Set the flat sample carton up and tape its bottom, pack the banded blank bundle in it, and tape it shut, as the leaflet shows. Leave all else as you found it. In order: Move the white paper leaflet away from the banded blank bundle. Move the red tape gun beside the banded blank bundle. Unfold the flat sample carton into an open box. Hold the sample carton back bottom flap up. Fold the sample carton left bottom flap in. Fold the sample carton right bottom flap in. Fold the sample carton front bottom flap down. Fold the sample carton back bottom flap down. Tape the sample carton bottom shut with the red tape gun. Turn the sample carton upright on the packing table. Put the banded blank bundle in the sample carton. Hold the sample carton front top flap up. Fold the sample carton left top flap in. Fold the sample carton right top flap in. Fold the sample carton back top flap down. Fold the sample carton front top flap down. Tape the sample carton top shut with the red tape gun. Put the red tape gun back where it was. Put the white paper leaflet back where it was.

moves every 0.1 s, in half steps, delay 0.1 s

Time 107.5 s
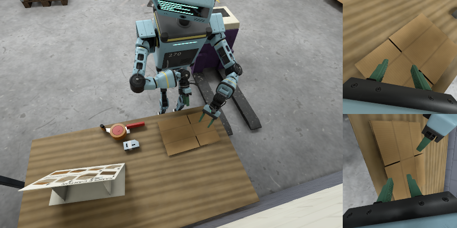C557 R543748427517582445525443422036e461699433 L575757394466582454420500560060e630715487

R501590503 L500514500
R500554500
hold
hold
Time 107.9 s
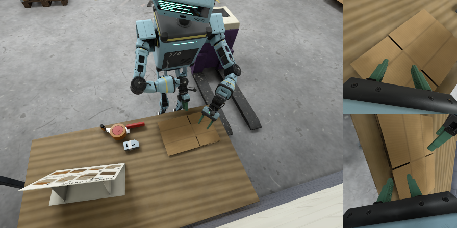C557 R543761427518582445526442423036e461704436 L574759394466582454420500560060e630716488

hold
R500500500
hold
hold
L501498498
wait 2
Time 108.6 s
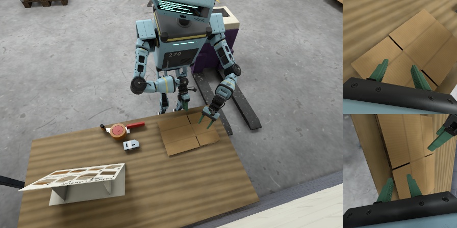C557 R543761427518582445526442423036e461704436 L575759394466582454420500560060e630716487

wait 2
Le488518504
Le479532508
Le475534510
Le474530507
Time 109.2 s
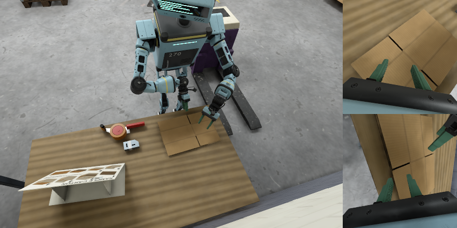C557 R543761427518582445526442423036e461704436 L575759394466582454420500560060e626721489

Le478522505
hold
hold
hold
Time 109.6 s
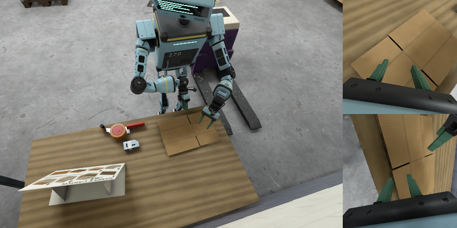C557 R543761427518582445526442423036e461704436 L574759394466582454420500560060e623724490

R489520495 L492518497
R479538489 L484538495
R473548483 L479550492
R476542482 L481542493
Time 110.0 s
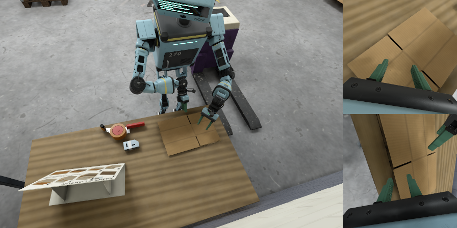C557 R540766426518582445526442422036e457707437 L572764394466582454420500560060e620726489

R485526490 L489528498
hold
R502500501 L501500498
hold
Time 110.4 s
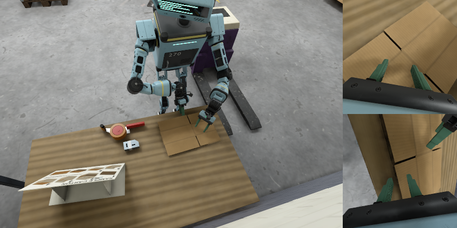C557 R538771424518582445526442423036e455708438 L570769393466582454420500560060e618727489

hold
hold
R500504500 L500498500
R500508500
R500512500
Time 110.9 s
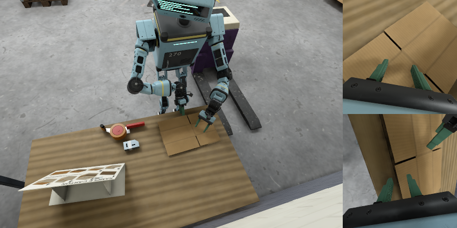C557 R538771424518582445526442423036e455708438 L570769393466582454420500560060e618727489

R500512500
R500512500
R500512500
R500512500
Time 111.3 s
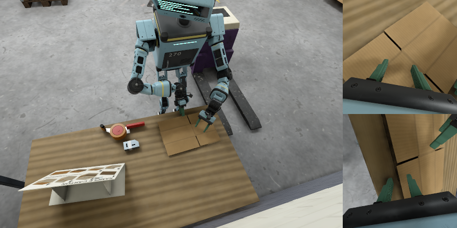C557 R538774424518582445526442423036e455710439 L570769393466582454420500560060e618727489

R500510500
R500500500
hold
hold
